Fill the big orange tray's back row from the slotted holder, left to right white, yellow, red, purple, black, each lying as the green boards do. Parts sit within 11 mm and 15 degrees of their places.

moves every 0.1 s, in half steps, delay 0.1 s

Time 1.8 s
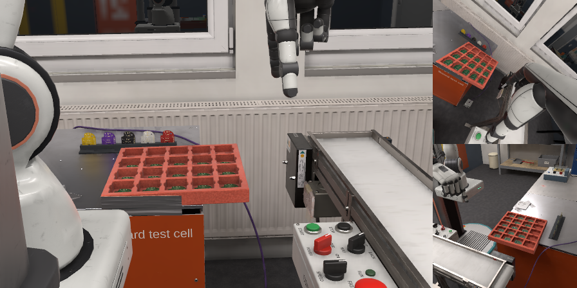C518 R528536463499600500498500600097t521484675i522643678m509562605r486557594l470555585e448438386

B541486508
B530490506
B515495503
hold
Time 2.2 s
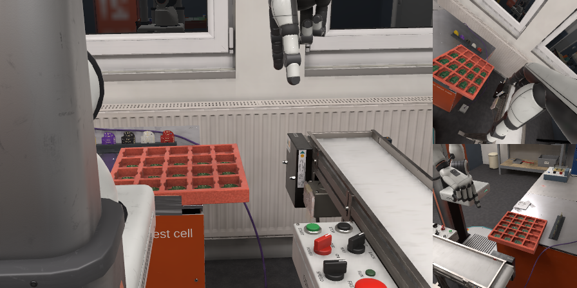C518 R531537481499600499496501600097t521484675i522643678m509562605r486557594l470556585e452438400

hold
hold
hold
hold
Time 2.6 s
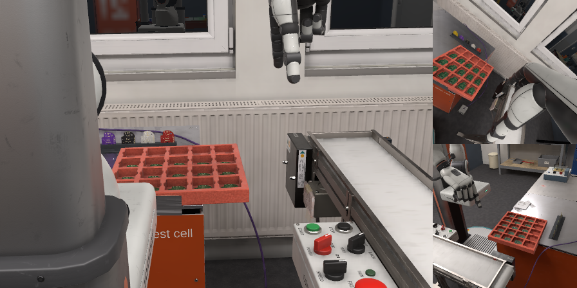C518 R531536481499600499496501600097t521484675i522643678m509562605r486557594l470556585e452438400

hold
R497500503i500501500
R483506521t500506501i500496500
R467516543t500511501i500490500
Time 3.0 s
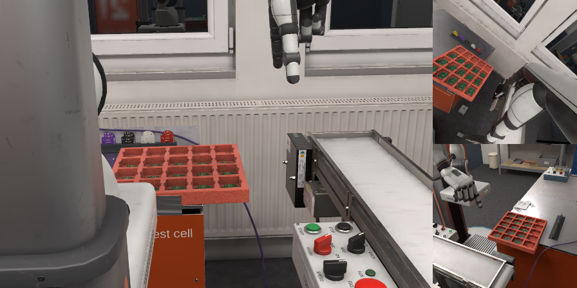C518 R529537483499600499496501600095t521486676i522642678m509562605r486557594l470556585e452438400

R451526562t500514501i500488500
R443530575t500513500i500489500
R437528583t500513500i500488500
R435526585t500513500i500489500
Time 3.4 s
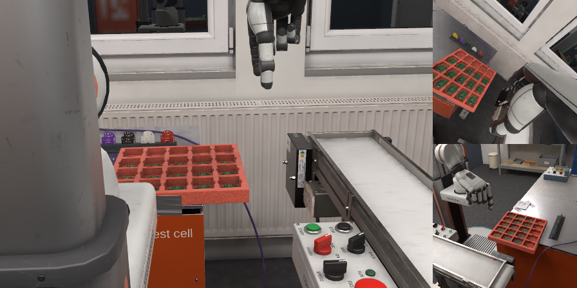C518 R518543498499600498496502600069t522504677i522626678m509562605r486557594l470556585e453438402

R434528582t500513500i500489500
R434532580t500511500i500489500
R435530579t500510500i500488500
R436530581t500510500i500488500
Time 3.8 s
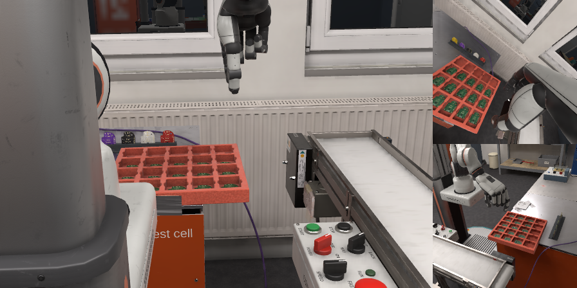C518 R504550516499600498496502600046t522519677i522611678m509562605r486557594l470556585e456439409

R438528580t500510500i500488500
R438528580t500510500i500488500
R436526581t500510500i500488500
R434528580t500510500i499494500
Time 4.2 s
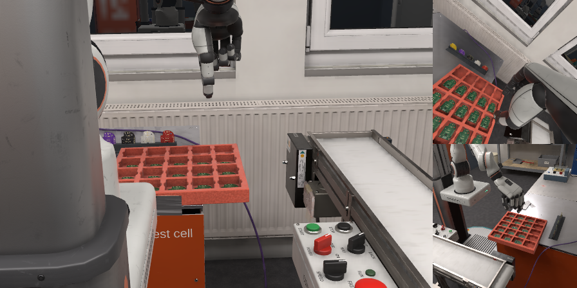C518 R491557534500600498496502600026t522531677i522595679m509562605r486557594l470556585e458441420

R436528581t500506500
R438528582504498501500t501507498i501490497m500500499r499500499l500500499
R438528580t500501500i500498500m500500501r499500500l500499500
R441526577t499503500m500500501
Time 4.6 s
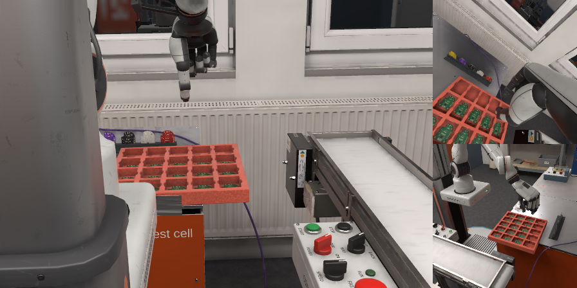C518 R477563551499600498495502600014t522540676i522588677m509562605r486557593l470556584e459446433

R440526580t499501501i499504501r500500501
R437528583t500507499i500493498m500500499r500500499l501501499
R437526583t500501500i499500500m500501500r500501500l501501500
R440524582m499500500
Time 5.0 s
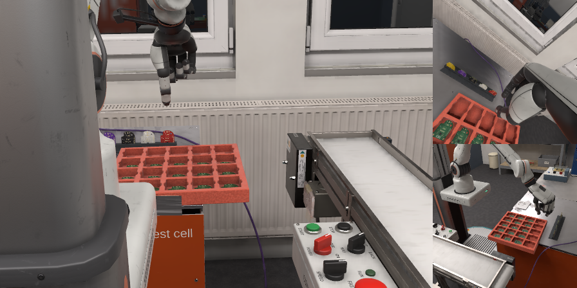C518 R464570569499600498495502600010t522544676i522587677m509562605r486557593l470556584e456454448

R445522576m500500501r500500501
R452522564i500502500
R464516548
R473512535i500501500
